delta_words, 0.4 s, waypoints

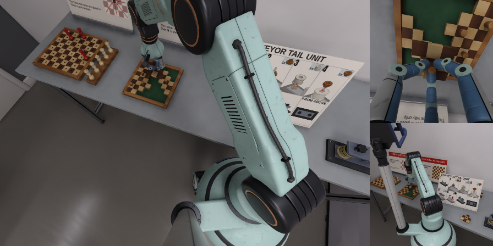R -131 587 506, 0 100 -1, -76 0 65, 9, tips 0 -11 146, 11 6 147, -12 7 146. Base. Head -5 69. Camera 695, 0 93 36, 100 0 0

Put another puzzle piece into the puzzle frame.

R left 10 down 38 near 2 tipaway 0 close 9t500511495i486490491m514493492 B500500500
